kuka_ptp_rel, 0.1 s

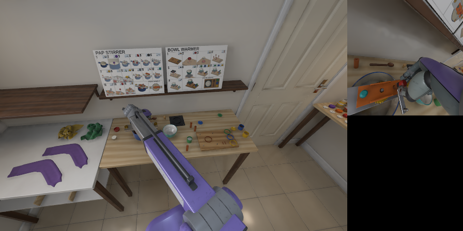R joints -10 86 165 -38 -70 79, 775 24 171, 10 0 -99, 51 -86 5, 12, tips 14 33 122, 23 60 122, 7 60 123, -8 29 67, -17 31 60. Torso joints 708. Base. Camera 31 136 892, 66 -31 -69, -43 -90 0

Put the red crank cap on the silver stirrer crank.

PTP_REL {A1 0.04, A2 -0.06, A3 -0.1, A4 0.01, A5 0.15, A6 0.06}
GRIP(0.0)
